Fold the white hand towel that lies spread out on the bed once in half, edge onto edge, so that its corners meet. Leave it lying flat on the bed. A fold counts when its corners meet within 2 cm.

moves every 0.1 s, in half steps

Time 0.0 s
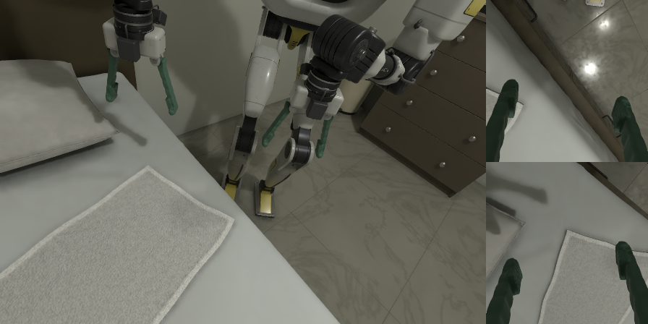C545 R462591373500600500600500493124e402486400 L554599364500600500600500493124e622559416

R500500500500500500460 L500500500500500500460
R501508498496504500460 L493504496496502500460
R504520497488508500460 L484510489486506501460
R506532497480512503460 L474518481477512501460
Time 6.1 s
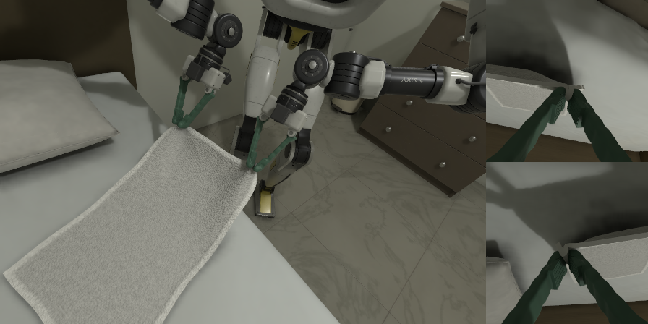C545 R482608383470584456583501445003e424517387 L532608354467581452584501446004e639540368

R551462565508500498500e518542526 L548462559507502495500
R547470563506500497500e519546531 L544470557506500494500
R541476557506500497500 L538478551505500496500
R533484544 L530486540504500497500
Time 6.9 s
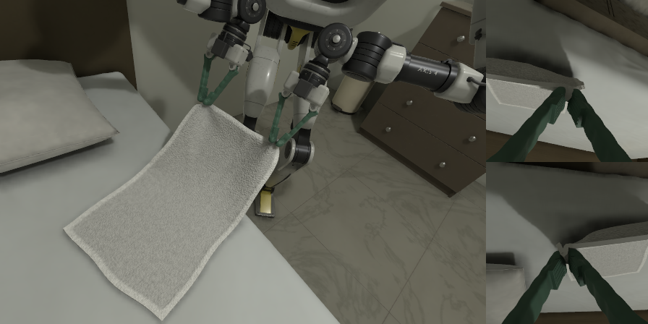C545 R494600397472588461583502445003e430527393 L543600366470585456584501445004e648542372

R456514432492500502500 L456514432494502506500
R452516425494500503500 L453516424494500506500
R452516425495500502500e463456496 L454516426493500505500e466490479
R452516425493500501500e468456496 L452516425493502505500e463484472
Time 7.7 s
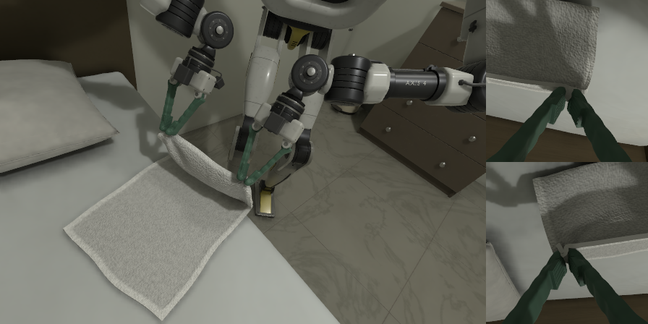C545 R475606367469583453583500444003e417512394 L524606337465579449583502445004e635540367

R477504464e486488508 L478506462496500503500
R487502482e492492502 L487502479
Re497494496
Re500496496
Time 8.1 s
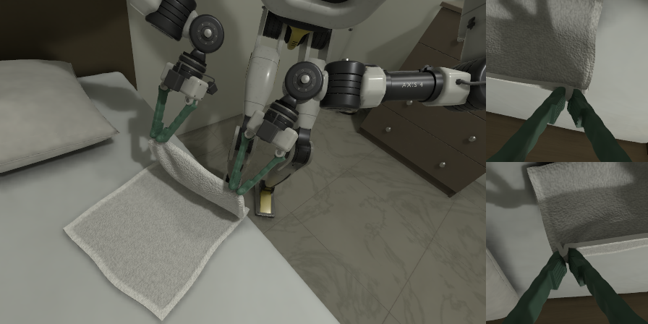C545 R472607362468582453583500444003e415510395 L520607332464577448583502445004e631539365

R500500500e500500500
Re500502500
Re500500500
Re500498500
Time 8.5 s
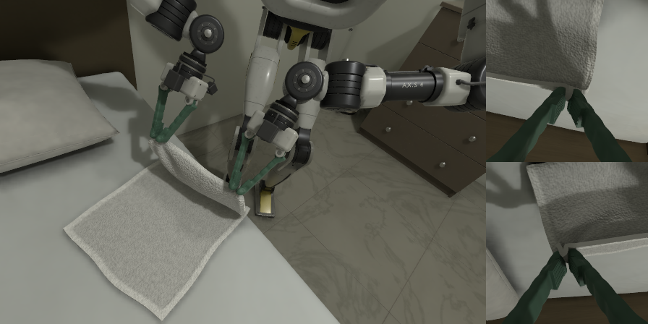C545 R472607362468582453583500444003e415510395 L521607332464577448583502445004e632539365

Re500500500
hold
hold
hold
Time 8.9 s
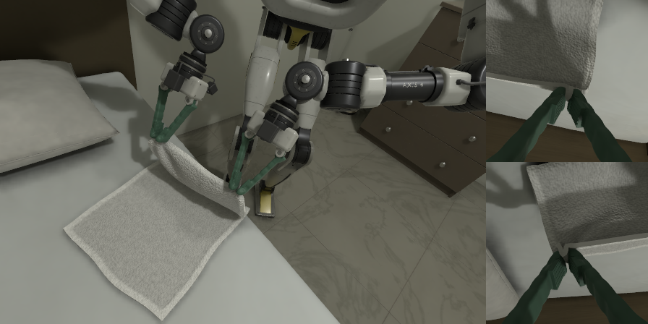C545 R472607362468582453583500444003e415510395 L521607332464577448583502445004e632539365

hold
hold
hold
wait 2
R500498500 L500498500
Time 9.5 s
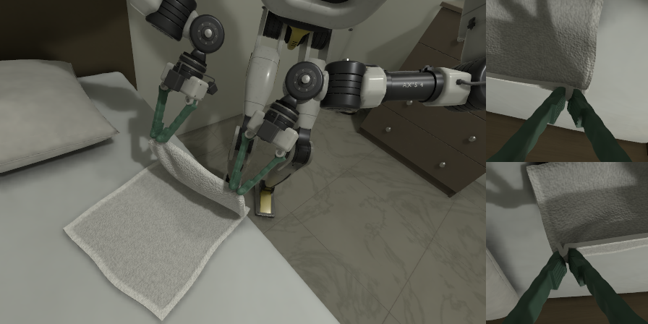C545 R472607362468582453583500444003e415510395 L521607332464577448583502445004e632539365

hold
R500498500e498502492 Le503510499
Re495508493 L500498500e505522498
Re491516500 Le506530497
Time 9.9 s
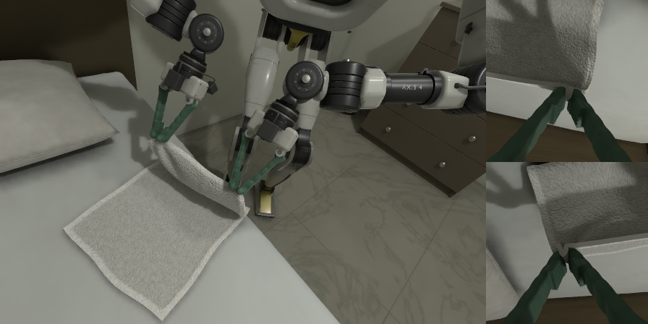C545 R472607363468582453583500444003e414511395 L521607332464577448583502445004e632541365

R499496497497500501500e489520503 Le506532497
Re488524505 Le505538498
Re487526507 Le504542500
R499500502e487528507 Le502544501
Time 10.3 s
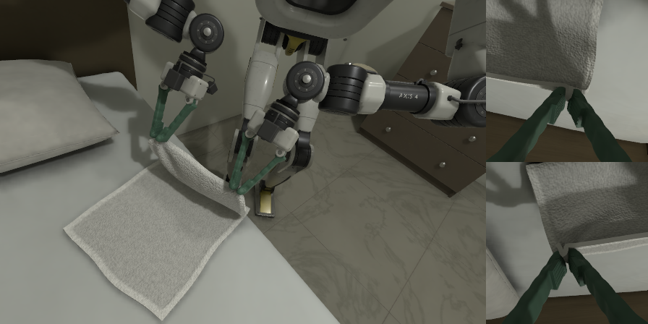C545 R472607362468582452583500444003e411517396 L521607332464577448583502445004e633549365

Re489526503 Le502544501
Re489526503 L500500500e501542503
Re492524502 Le498538503
R501502498e494520499 L500502500e498532503
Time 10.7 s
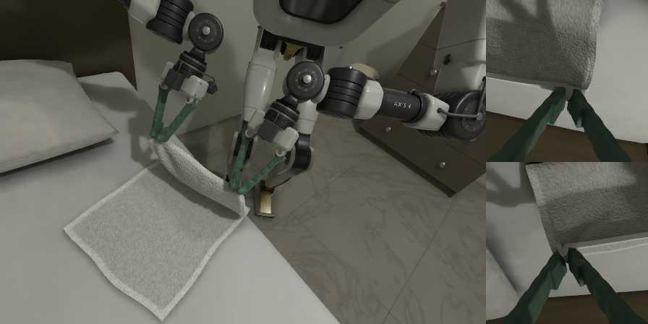C545 R472607362468582452583500444003e409522397 L521607332464577448583502445004e633558366

Re496516500 Le499524502
hold
hold
hold
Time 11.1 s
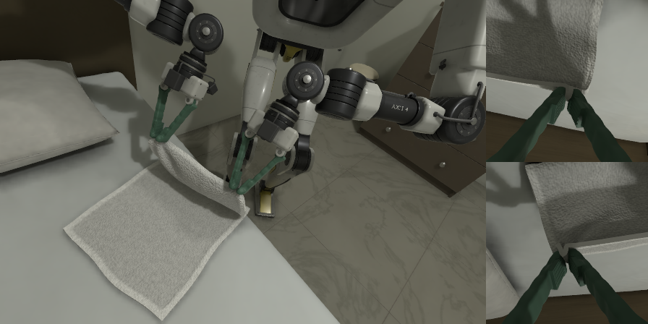C545 R472607362468582452583500444003e409524397 L521607332464577448583502445004e633561366

hold
hold
R486502483497500501500 L487502479499502502500
R471506461494502503500 L472506457495504504500
R459514443494504503500 L460512441495504504500
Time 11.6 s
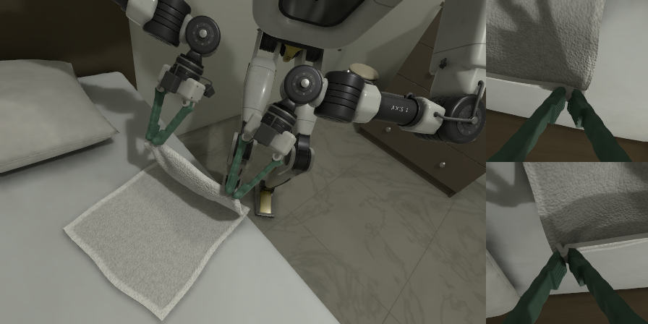C545 R469607358467580450583499444003e408523397 L518607327462576447583502444004e631560365

R455522436494504503500 L455522433495502504500
R454528435494502503500 L454528431495502504500e457478471
R455534433 L455536433495502504500
R457540433495500502500 L457542433495502504500
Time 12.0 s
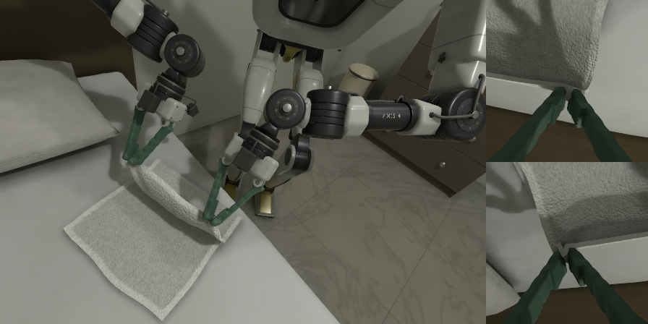C545 R460613345464578449581500442003e406525403 L508613313459573446582502443003e622556359

R458544435 L457544437
R460542432495498502500 L462544440496500503500
R461548446497500501500 L467544445
R466540449 L471540454498502503500
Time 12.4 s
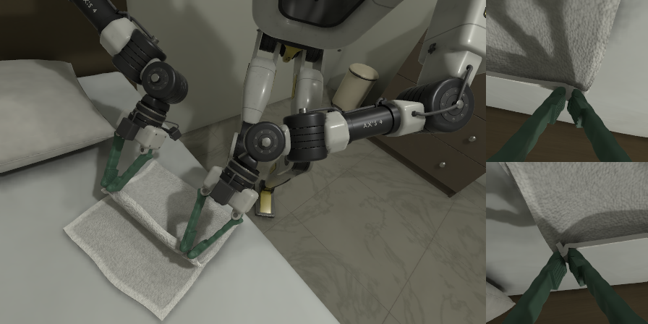C545 R451623332463576446581499442003e409532409 L499623301458571444582503442003e610552359

R472534459497500501500 L476536461
R482528471 L482528471
R487520479 L486520481
R492512489 L492512489
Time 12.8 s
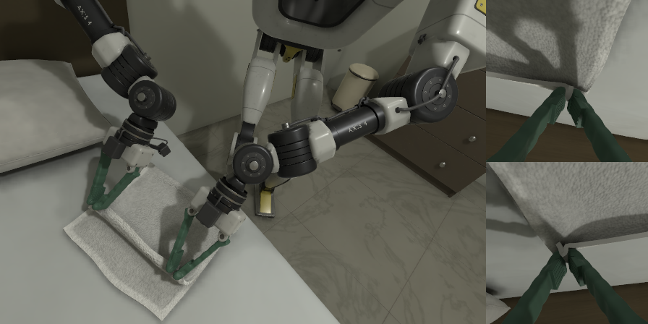C545 R447629325462575445581498442003e411535409 L495629294457571444581503442003e600550361

hold
R500500500
hold
L502500501498500499500
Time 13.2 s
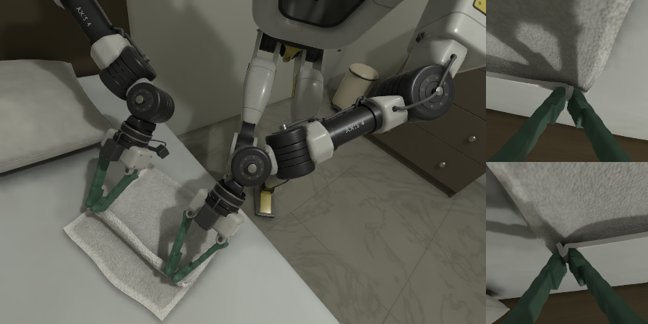C545 R446629325463575445581498442003e411536409 L495629293457571444581503442003e599550361

hold
R498500499 L499502497
R492502489 L494502490502500501500e487488495
R488502480 L490502481
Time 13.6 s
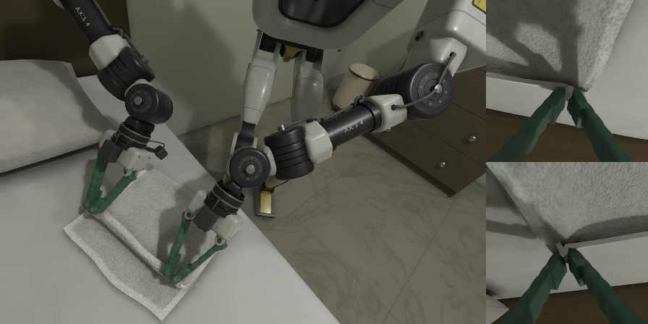C545 R445629323463575445581498442003e411536409 L494629292457571444581503442003e598549361

R488502480 L490502481
R490500485500500500532 L493500487500500500531
hold
hold
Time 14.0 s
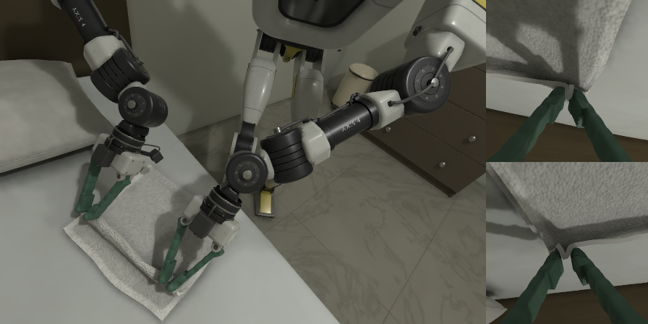C545 R444629321463575445581498442018e411537409 L493629290457571444581503442009e594547361

R501500498
hold
hold
R502496501 L499498502
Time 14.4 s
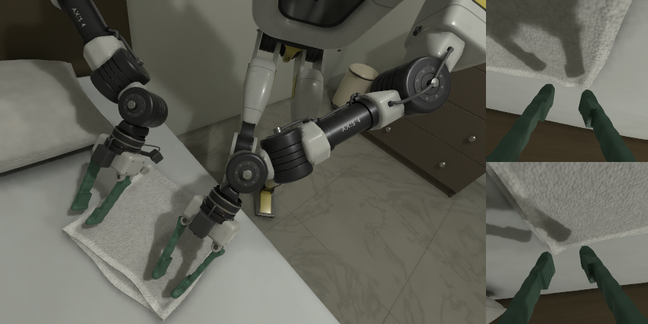C545 R444629320463575445581498442035e411537409 L493629290457571444581503442035e594547361

R505480507 L502482508
R509464517500500500540 L510464515500500500540
R517446528500500500540 L518446526500500500540
R523436536500500500540 L523436536500500500540
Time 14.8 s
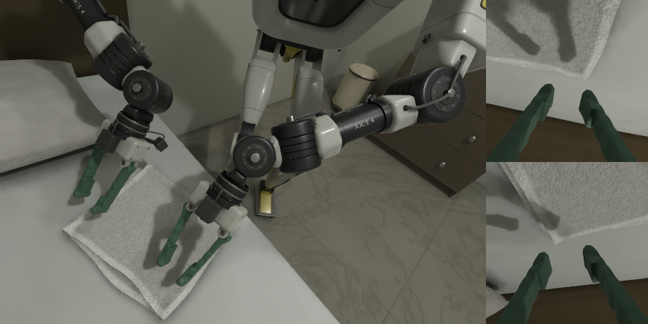C545 R446622324463575445581498442044e409534412 L495623293457571444581503442036e602549358

R528432543500500500540 L530432544500500500540e569510483
R533432552500500500540 L534432551500500500540e567510487
R532440550500500500540 L532440550500500500540e556510494
R526452540499500502539 L527452542500500500540
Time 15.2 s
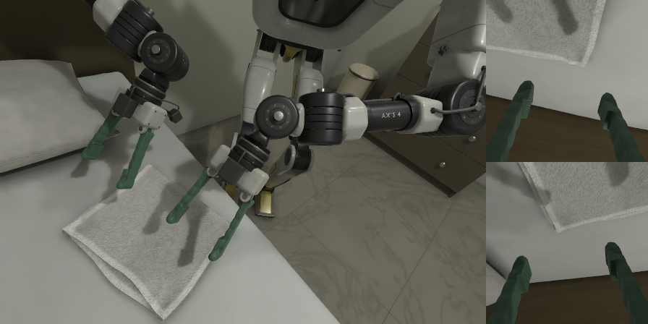C545 R453607335463575445582498442107e406530416 L502607304457570444581503442095e616551356

R517472523 L516472525500500500537
R505490507 L507490508
R501502503
L498500499
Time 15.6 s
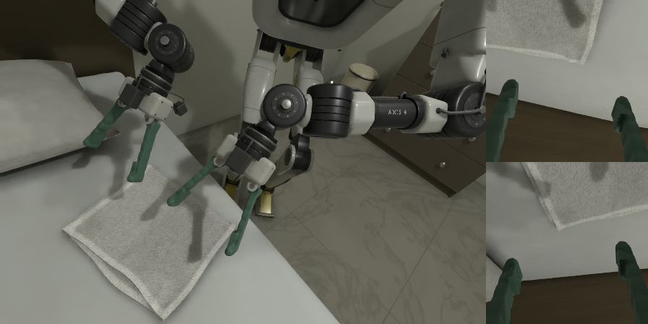C545 R455604337463575445582498442124e405528414 L504605306457570444581503442124e620552356

hold
R500500500
hold
hold
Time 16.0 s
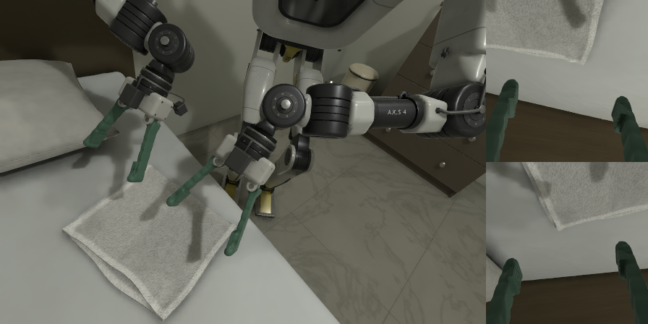C545 R455604337463575445582498442124e405528414 L504604306457570444581503442124e619552356

hold
hold
hold
hold
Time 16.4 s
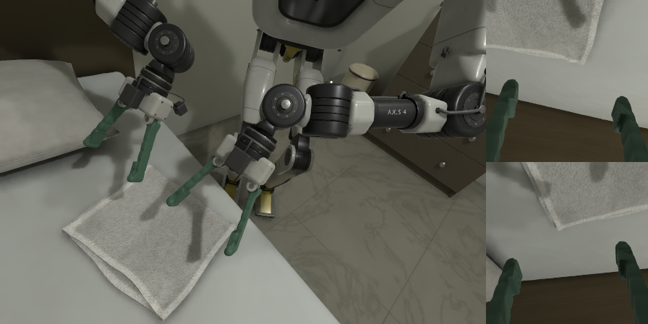C545 R455604337463575445582498442124e405528414 L504604306457570444581503442124e619552356

done
